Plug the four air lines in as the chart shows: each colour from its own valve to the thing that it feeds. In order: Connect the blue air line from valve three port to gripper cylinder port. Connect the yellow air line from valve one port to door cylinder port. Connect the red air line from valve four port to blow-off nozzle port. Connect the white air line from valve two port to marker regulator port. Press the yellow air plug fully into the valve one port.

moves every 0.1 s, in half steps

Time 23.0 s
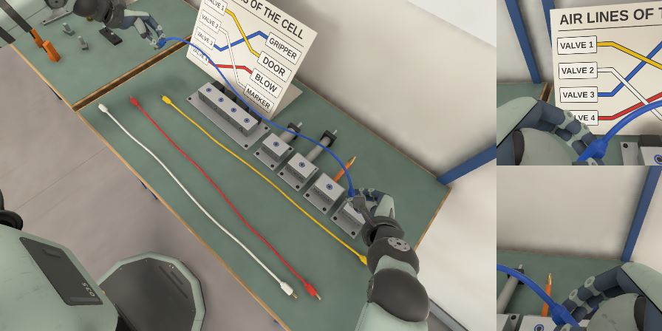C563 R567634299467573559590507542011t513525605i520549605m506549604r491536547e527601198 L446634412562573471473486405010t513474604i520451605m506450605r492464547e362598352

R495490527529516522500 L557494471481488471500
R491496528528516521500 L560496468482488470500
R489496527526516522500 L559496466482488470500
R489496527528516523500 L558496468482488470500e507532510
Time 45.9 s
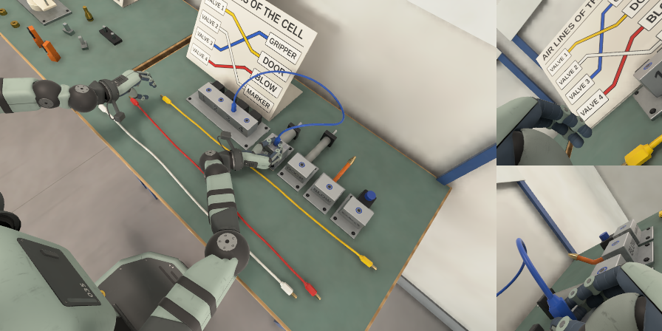C563 R531670353565506575576499435008t519528604i521549606m506549605r491536547e498641269 L431666396538585536454552428030t513482605i520439605m506439605r492466556e334622342

R491518503
R490520504
R489520503
R490522501
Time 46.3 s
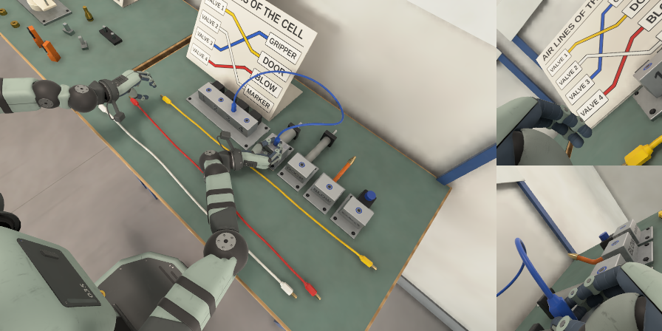C563 R531670353566505575575499434008t519529604i521550606m506550605r491536547e498642269 L431665396538585537454552428030t513482605i520439605m506439605r492466556e334622342

R491524503
R493524504
R491526503
R491528503
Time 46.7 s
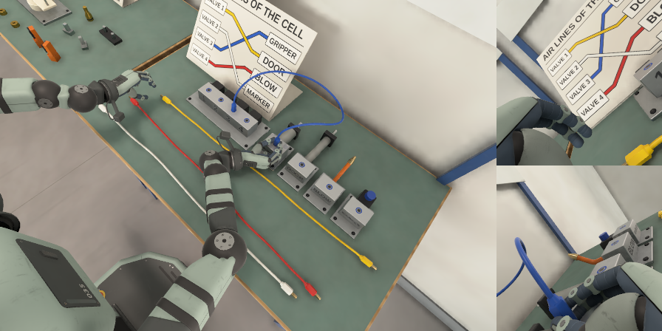C563 R531670353566505575575499434008t519529604i521550606m506550605r491536547e497642269 L431665396539585537454552428030t513482605i520439605m506439605r492466556e334622342

hold
hold
R493518501
R494510500
R496500498
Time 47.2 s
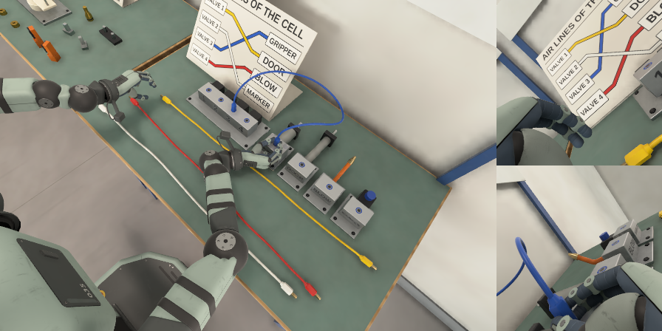C563 R531670353565506575576499435008t519529604i521550606m506550605r491536547e498642269 L431666396538585536454552428030t513482605i520439605m506439605r492466556e334622342

R497494497t499527488i496484494m498485493
R497494497t500510497i499494498m500495498
Rt501500500i501500500m501500500
Rt502500500i501501500m502501500
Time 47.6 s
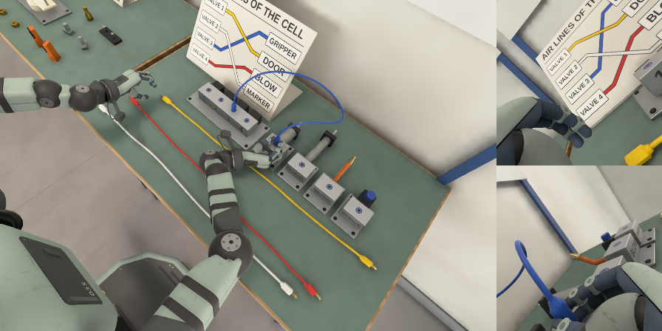C563 R531669353565507576576499435011t518527604i521551606m505551606r491536547e500641268 L432666396538585536454552428030t513482605i520439605m506439605r492466556e333622342

Ri500501500m501501500
Rt501500499
Rt501498499i500502499m501502499
Rt498494500i500507499m501505499r500499502
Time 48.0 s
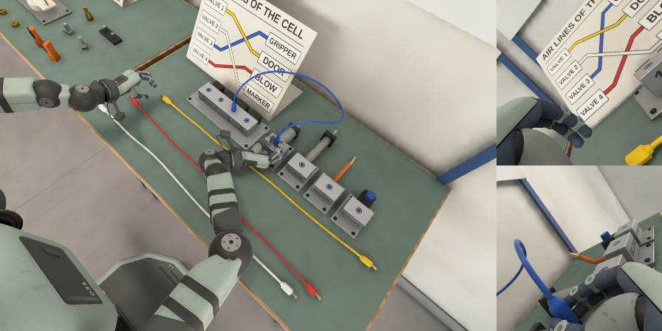C563 R531669353565507576576499435016t519525604i521554606m506554606r491536547e500641268 L431666396538585536454552428030t513482605i520439605m506439605r492466556e333622342

Rt496493501i499508499m500507499r500499504
Rt495496501i499504500m499504500r500499504
Rt496499500i499500500m499501500r500499505
Rt497500500r500499504
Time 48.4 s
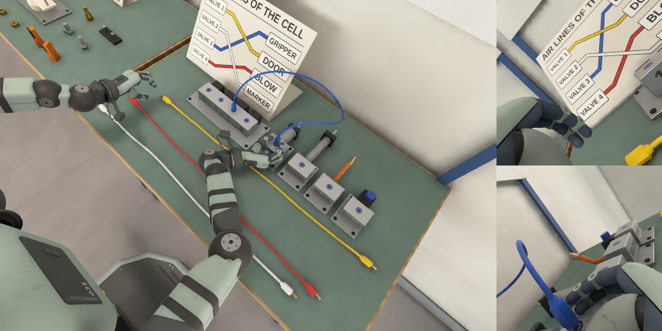C563 R531669353565507576576499435025t514521605i520559605m505559605r492534553e500641268 L431666396538585536454552428030t513482605i520439605m506439605r492466556e333622342

Rr500499504
hold
hold
R500494497497500503500
